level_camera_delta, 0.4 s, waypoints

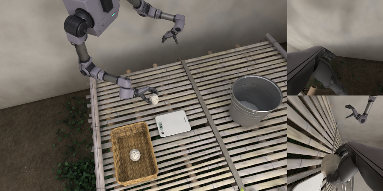R -74 1194 833, 70 63 -34, 45 -1 89, 61, tips 15 11 124, 24 87 125, 5 87 125, -14 82 122, -35 82 109. L 100 1221 1461, 9 100 2, 83 -7 -56, 96, tips 15 12 123, 26 -105 124, 5 -106 125, -16 -106 122, -40 -102 103. Base. Camera 1322, -10 81 58, 99 12 0

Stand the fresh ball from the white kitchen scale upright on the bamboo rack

R415548586500486501486t501514498i499491500m500495500r500500500l500500500 L501500500500500500500 B500500500
